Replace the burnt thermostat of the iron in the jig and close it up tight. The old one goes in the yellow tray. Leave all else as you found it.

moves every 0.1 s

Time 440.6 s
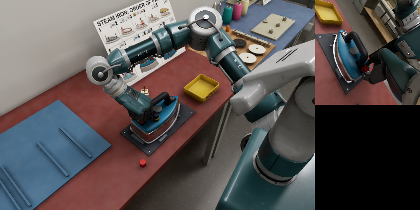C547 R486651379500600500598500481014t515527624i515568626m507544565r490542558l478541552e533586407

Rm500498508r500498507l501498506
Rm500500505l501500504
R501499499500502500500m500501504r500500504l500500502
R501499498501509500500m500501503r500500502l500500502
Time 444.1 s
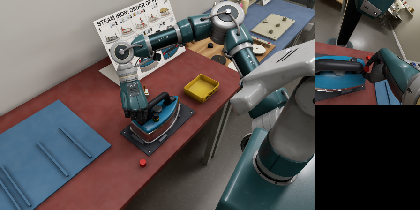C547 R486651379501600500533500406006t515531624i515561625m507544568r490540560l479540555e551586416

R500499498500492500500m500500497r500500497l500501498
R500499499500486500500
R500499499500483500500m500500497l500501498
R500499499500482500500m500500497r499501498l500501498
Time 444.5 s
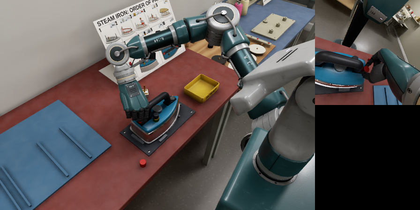C547 R486651379501600500549500413006t516531624i515561625m507544565r491540558l479541552e547587415

R500499499500482500500
R500499498501483500500m500501499r500501499l500501499e487498493
R500499498501483500500
R500499498500483500500t499511497r500502499
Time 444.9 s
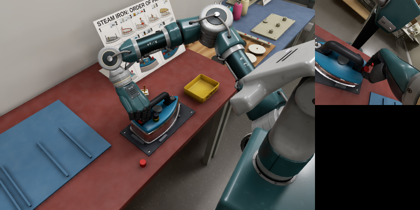C547 R486651379501600500570500429006t516531624i515561625m507545563r490541556l478542551e542587412

R500500499500483500500
R500500499501483500500
R500499498500483500500
R500499498500482500500
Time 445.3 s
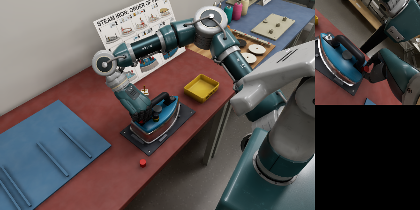C547 R486651379500600500586500449006t516532624i515561625m507545563r490543556l478542551e538587410

R500500499500482500500
R500500498501483500500e492497494
R500499498501483500500
R500499498500485500500
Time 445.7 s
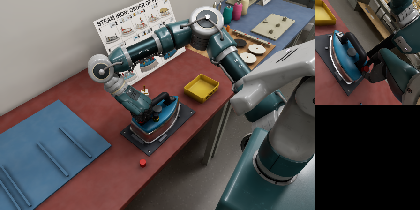C547 R486651379500600501596500473006t516532624i515561625m507545563r490543556l478542551e534586408

R500500498500491500500
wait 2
Rt499507498i501492498
Rt500502500i500498500
Rt500499500i500501500
Rt500499500i500501500
Rt500498500i500502500
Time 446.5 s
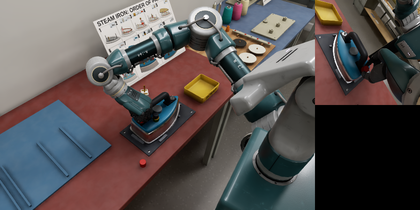C547 R486651378500600501598500481009t516530624i515563626m507545563r490543556l478542551e533586407

Rt500497500i500502500
Rt500496500i500504500m500500502r500499502l500499501
Rt500497500m500500504r500497503l501497503
Rt499498500m500499504r500498506l500499504
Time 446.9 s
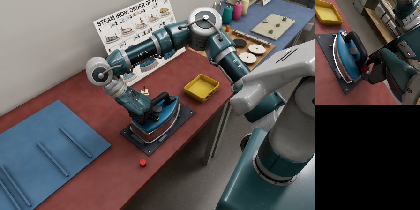C547 R486651378500600501598500481015t516526624i515567626m507545566r490541558l479540553e533586407

Rm499500506r500499504l500499503
Rm499501504l500501504
Rm500500506r500500502l501499504
Ri500500499m500499504l501499504
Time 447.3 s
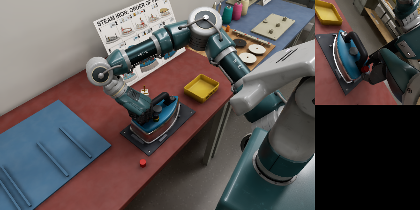C547 R486651378500600501598500481015t515526624i515568626m506544573r490540562l479540558e533586407

Rr500500502
R500499499500502500500r500500502
R500499499500509500500r500500502
R500500499500515500500r500500502
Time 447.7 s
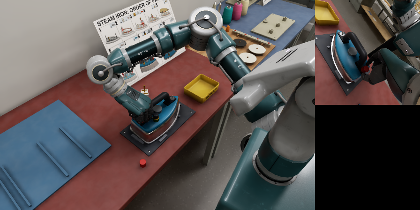C547 R486651379500600500596500472015t515526624i515568625m506544574r490540565l479539560e534586408

R500500499500517500500
R500500498500517500500
R500500498500518501500
R501499499500518501500
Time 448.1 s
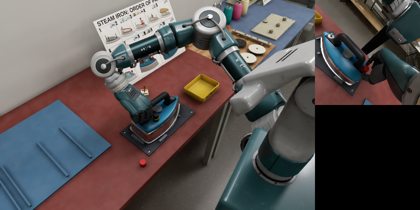C547 R486651378500600500585500448015t515526624i515568625m506544574r490540566l479539560e537587410

R501499499500517500500
R500500499500517500500e509498504
R500500499500517500500
R501499499500517500500
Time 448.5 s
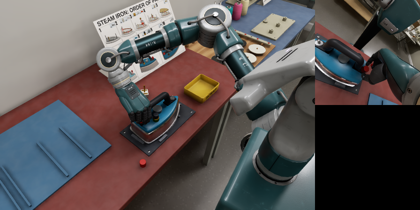C547 R486651379500600500569500428015t515526624i515568625m506544574r490540566l479539560e541587412

R501499499500517500500
R500499498500517500500
R500500498500517500500
R500500499500518501500
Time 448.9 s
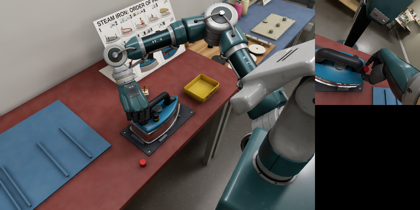C547 R486651378501600500548500412015t515526624i515568625m506544574r490540566l479539560e546587414

R501499499500518501500
R501499499500515500500
R500500499500508500500
R500500499
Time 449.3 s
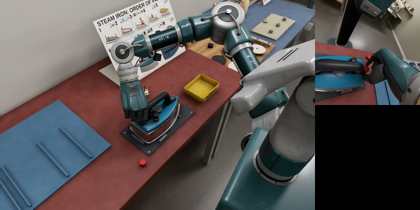C547 R486651379500600500532500405015t515526624i515568625m506544574r490540566l479539560e552587416

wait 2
Rt500504500i500498500
Rt500505500i500497500
Rt500505500i500497500
Rt500505500i500497500
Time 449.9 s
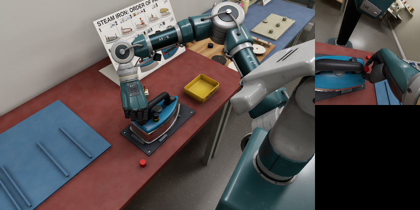C547 R486651379500600500532500405010t515530625i516565625m506543574r490540566l479539560e552587416

Rt500499500i500497500
Ri500496500
Ri500496500
Rt500504499i500499499
Rt500509498i500495498m500500499r500500499l500500499
Rt501510498i501494498m500500497r500500497l500500497
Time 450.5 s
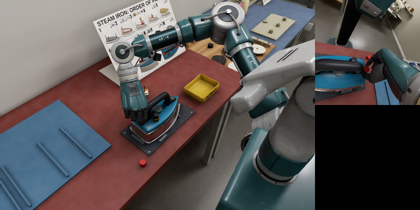C547 R486651379500600500532500405007t515531624i515562625m506544573r490540565l479539559e552587416

Ri501493498l501500497
Rm500500497r500500497
Rm500500497r500500497l501501497
Rt501508498m500500497
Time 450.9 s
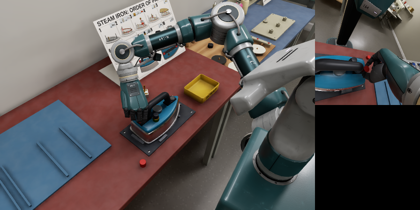C547 R486651379500600500532500405006t515532624i516562625m506544569r490540561l480540555e552587416

R500499498500498500500m500500497r500500497l500500498
R500499498500492500500t501509498i501492498m500500497r500500497l500500498
R500500498500486500500m500500497l500500498
R500500499500483500500m500500497r500501498
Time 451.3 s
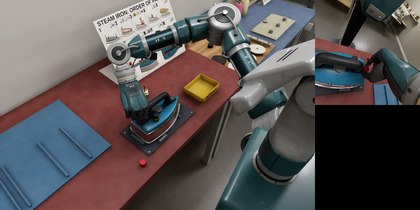C547 R486651379500600500546500411006t516532625i516562625m506544565r491540558l479540553e549587415

R501499499500482500500t500510497m500500497l500501499e486499494
R501499499500482500500i501491497m500501498
R501499499501483500500t499510497r499501499l500501499
R501500499501483500500
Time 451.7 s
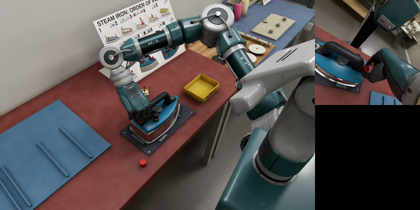C547 R486651379500600500567500426006t516532624i515562625m507545563r490541557l479541552e544587413

R501500498500483500500i502490497r499501499l500501499
R501499499500483500500r500501499
R501499499501482500500
R501499499501482500500
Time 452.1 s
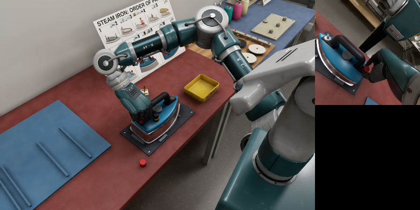C547 R486651379499600500585501447006t515532624i516562625m507545563r490542556l478542551e539587411

R501499499500483499500
R501500499500483499500
R501500498500483500500
R501499498501483500500e493497494
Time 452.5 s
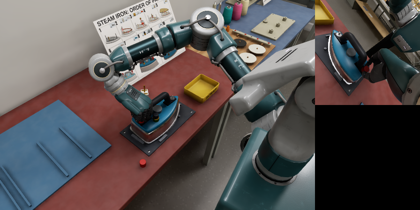C547 R486651379500600500595500470006t515532624i516562625m507545563r490542556l478542551e535587409

R501499499501485500500
R501499499500491500500
hold
hold
Ri501492498r500501500
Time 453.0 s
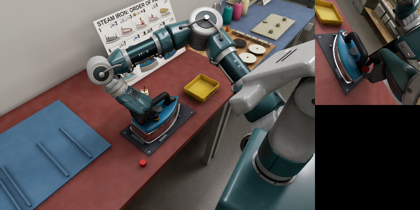C547 R486651379500600500598500481008t515531625i515562625m507545563r490543556l478542551e534587408

Rt500505499i500496499
Rt500499500i500501500r500499500
Rt500499500r500499500
R500500498t500499500i500502500
R500500498t500499500i500502500
Rt500497500i500503500
Ri500501500
Rt500497500i500501500m500499503r500499502l500499501
Ri500501500m500500506r500499506l501497503
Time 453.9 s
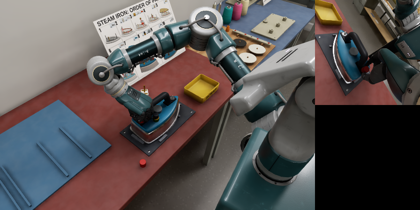C547 R487651379500600500598500481013t515526625i516565625m507544564r490541557l478541551e534587408

Ri499502501m500500506l500498505
Rm500500504
Rr500500502l500500502
R500500499501505500500m500500502r500500502l501500502
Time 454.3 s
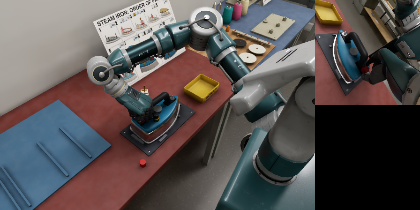C547 R486651379500600500598500481015t515526625i515568626m507544570r490541562l478539556e534587408

R500500498501512500500m500500502r500500502
R500499498500517500500m500500502r500500502l500500502
R500499499500518500500m500500502r500500502l500500502
R500499499500518500500m500500502
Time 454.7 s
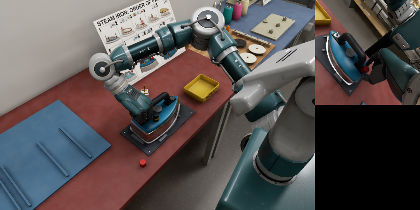C547 R486651379500600501592500460015t515526625i515568626m507544572r490541565l479539558e536587409

R500499498500517501500l500500501
R500499499500517500500m499500502l500500501
R501500499500517500500e509499504
R500500499500517500500m500500501
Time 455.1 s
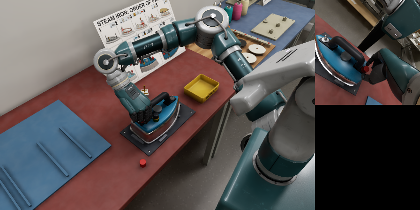C547 R486651379500600501578500437015t515526625i515568626m506544574r490541566l479539560e540587411

R500499498500517500500
R500499499500518500500
R500499499500517501500
R500499498500517501500
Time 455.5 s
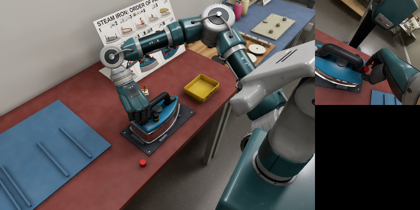C547 R486651379500600501559500419015t515526625i515568626m507544574r490541566l479539560e545587413

R500500498500517500500
R500500499500517500500
R500500499500517500500
R500499499500512500500
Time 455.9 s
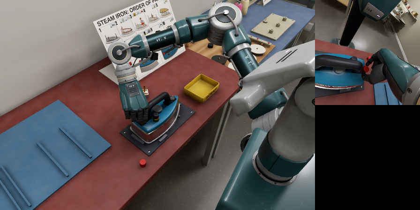C547 R486651379501600500536500407015t515526625i515568626m507544574r490541566l479539560e550587416

hold
R500500498500501501500
hold
R501499499500500500500
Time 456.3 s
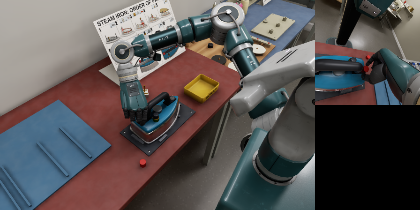C547 R486651379500600500532500405015t515526625i515568626m507544574r490541566l479539560e552587416

hold
Rt500502500i500496500
R500500498t501506500i501493500
Ri501492500
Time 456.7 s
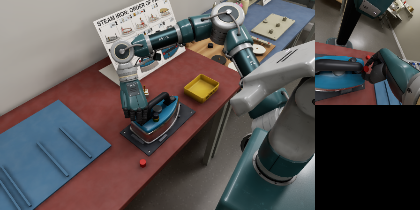C547 R486651379500600500532500405009t515529625i515563626m507544574r490541566l479539560e552587416

Rt500506500i501492500
Rt500503499i500495498
Rt500507498i501492497m500500498r500500499l500500499
Rt501512496i502488495m500500497r500500497l501500497
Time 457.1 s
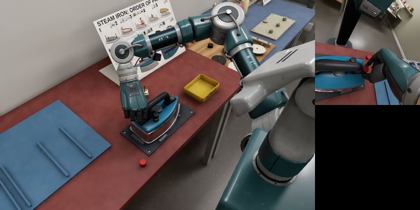C547 R486651378500600500532500405007t515530625i515561626m507544573r490541565l479539559e552587416

Rt501512496i502487496m500500497
Rt501511497i502488496m500500497r500500497l501501497
Rt501507498i501492497m500500497r500500497
Rt501504499i501494498m500500497l500500498
Rm500500497r500501497l500500498
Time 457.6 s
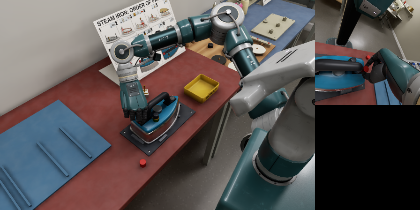C547 R486651378500600500532500405007t515530624i515561625m507544569r490541561l479540555e552587416

Rm500500497
R501499499500495500500t501505499l500501499e495497498
R501499499500488500500
R500499499500484500500t501506498i501492498r499500500
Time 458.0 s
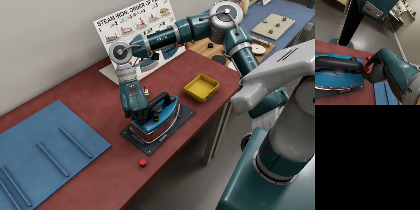C547 R486651378500600500540500408008t515530624i515562626m507544566r490542559l479541553e550586415

R500500499500482500500t500507498
R501500499501482500500i501491498
R501499499501483500500m500500499r500501499l500500499
R501499499500483500500
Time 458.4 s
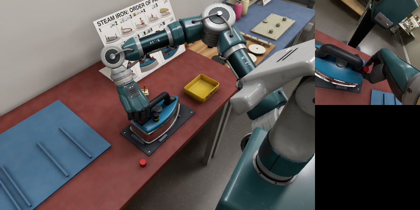C547 R486651378500600500562500422007t515531624i515562626m507544566r490542559l479541553e544587413

R500500499500483500500i502490497m500500499
R500500499501483500500t500507498r500500499
R500500499501482500500m500501499l500501499
R500500500500482500500t501509498i502489497m500501498
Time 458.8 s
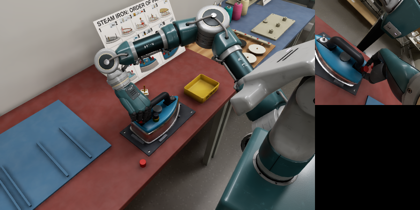C547 R486651378500600500581500441007t515531624i516562626m507544565r490542557l478541552e539587411

R500499500500483500500t501510498i502488496r500501499
R500499499501483500500t501511497i502486495l500500499
R500499499501483500500r500501499e492497493
R500499499500483500500i502486496
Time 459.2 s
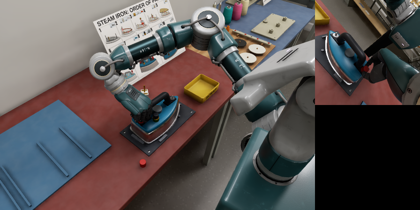C547 R486651378500600500593500464007t515532624i515562626m507545563r490543556l478542551e536587409

R500499499500483500500
R500500499501488500500
R500500499501495500500
hold
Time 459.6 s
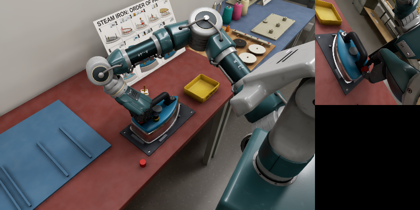C547 R486651378500600500598500481007t516532624i515562626m507545563r490543556l478542551e534587407

hold
Rt500506498i502491497
Rt500501500i500498500
Rt500499500i500501500
Rt500499500i500501500
Rt500498500i500501500
Rt500497500i500502500
Rt500495500i500506499m500500502r500499502l500499501
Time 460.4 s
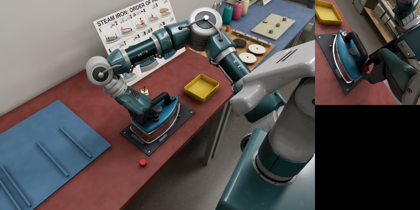C547 R486651379500600500598500480012t515528624i515566626m507545563r490543556l478541551e534587407

Rt500497500i500504499m500501504r500498505l501497503
Ri500502499m500500505r500499504l501498505
Rm499500506r500497504l501499503
Ri500499500m499499504r500498504l500500502
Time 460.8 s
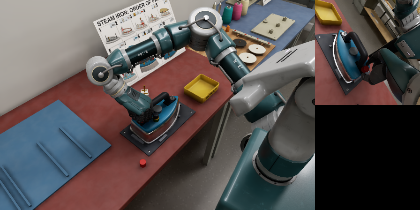C547 R486651379500600500598500480016t515526624i515569625m506545570r490540562l479539555e534587407

Rl500500502
R500499499500502500500m500500502r500500502
R500499499500509500500m500500502r500500502l501500502
R501500499500515500500m500500502
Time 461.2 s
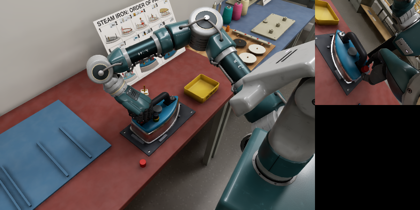C547 R486651379500600500596500472016t515526624i515568625m506544572r490539565l479539558e534587408

R501500498500517500500r500501501l500500502
R500499498500517501500m500500501
R499499498500517501500m500499501l500500501
R500500499500517500500e507498504
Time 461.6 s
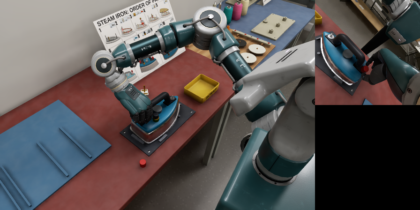C547 R486651378500600500586500448015t515526624i515568625m506544574r490540566l478539559e537587410

R500500499500517500500m500500501
R500499499500517500500
R501499498500517500500
R501500499500518500500
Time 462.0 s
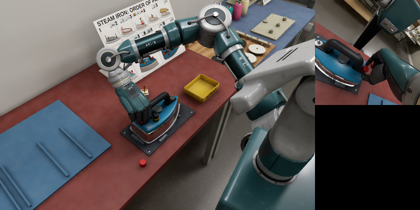C547 R486650378500600500569500428015t515526624i515568625m506544574r490540566l479539559e541587412

R500500499500518500500
R500499499500517500500
R500499499500517500500
R501499499500517501500
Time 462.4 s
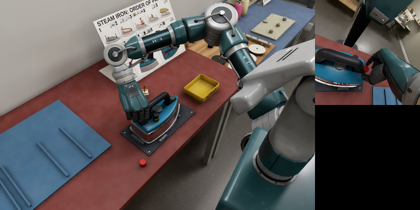C547 R486651379500600500548500412015t515526624i515568625m506544574r490540566l479539559e547587414

R501499499500517501500
R501500499500515500500
R500500499500508500500
hold
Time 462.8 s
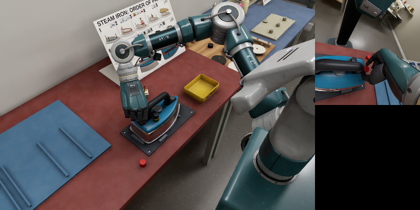C547 R486651379500600500532500405015t515526624i515568625m506544574r490540566l479539559e552587416

R500499498500500500500
hold
Rt500503500i500496500
Rt500504500i500495500
Rt500504500i500495500
Rt499504500i500495500
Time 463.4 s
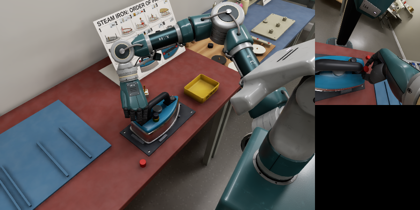C547 R486650379500600500532500405010t515529624i515564626m506544574r490540566l479539559e552587416

Rt499501500i500495500
Ri500498499
Rt501505499i501494498m500500499r500500499l500500499
Rt501510497i501491497m500500497r500500497l501500497
R500500499t501511497i502489497
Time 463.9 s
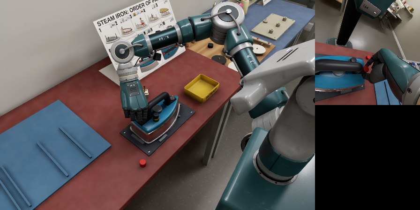C547 R486650379500600500532500405008t515530624i515562625m506544573r490540565l479539558e552587416

Rt501511497i502489497m500500497r500500497l501501497
Rm500500497r500500497
Rm500500497r500500497l500500498
R501500499500498500500m500500497r500500497l500500498
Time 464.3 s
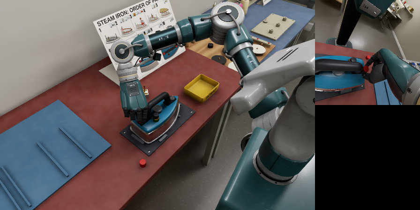C547 R486650379500600500532500405007t515531624i516561625m506544569r490540561l479540555e552587416

R501500499500491500500
R500500499501485500500m500500497r500501497l500501498
R500500499501483500500e486499494
R500500499500483500500m500500497l500501498
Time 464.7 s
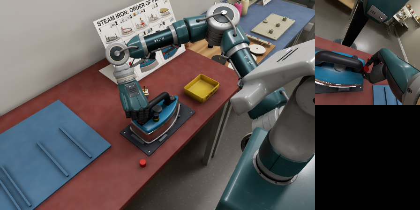C547 R486650379500600501549501413007t515531624i516562626m506544566r490541558l479540552e547587415

R500499499500483500500i502488496m500500497r499501499l500501499
R500500499500483500500
R501500499500483500500
R501500499501483500500m500501499r500501499
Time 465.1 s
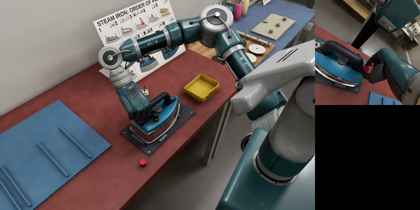C547 R486650378500600500570500428007t515531624i516561625m507544563r490542557l478541551e542587413

R501500499501482500500
R501499498500482500500
R500499499500483500500
R500500499501483500500e490497493
